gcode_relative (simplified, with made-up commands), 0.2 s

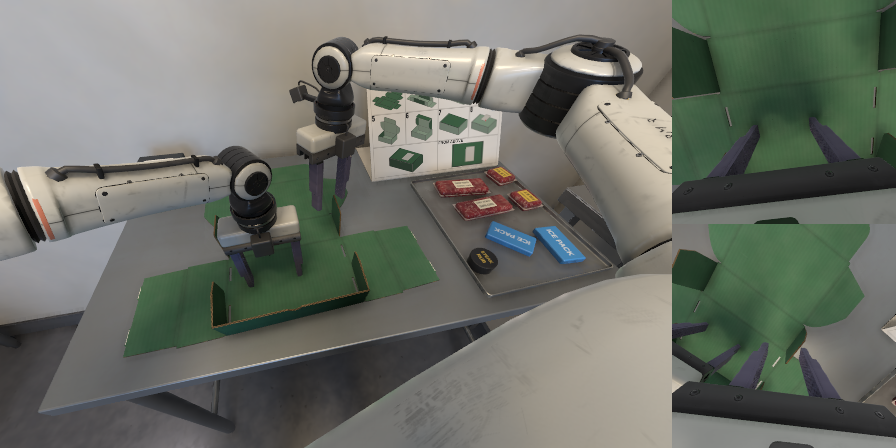R 535 -220 110, 0 7 -100, 26 -96 -7, 56. L 466 -58 15, 0 0 -100, -20 -98 0, 90. Base. Head -27 47. Camera 139 -36 492, 61 -31 -73, -46 -89 0

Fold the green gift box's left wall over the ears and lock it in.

T1 G91 G1 X-3.8 Y-15.6 Z8.4 A-2.7 B-0.1 C14.4 S63.5
T2 G91 G1 X0.0 Y0.0 Z0.0 A0.0 B0.0 C0.0 S90.4
